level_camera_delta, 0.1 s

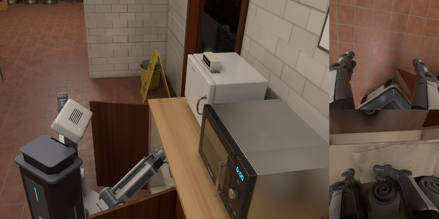R 107 1359 1512, 10 99 6, -21 -3 98, 47, tips 0 -76 145, 12 -14 133, -12 -12 134. L -692 1321 2020, -6 98 19, 96 0 28, 126, tips 0 74 145, 12 -73 147, -12 -73 146. Camera 1896, 2 50 86, 100 -4 0

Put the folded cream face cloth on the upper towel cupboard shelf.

R500498500500500500499t500501500i500500500m500499499 L500500500
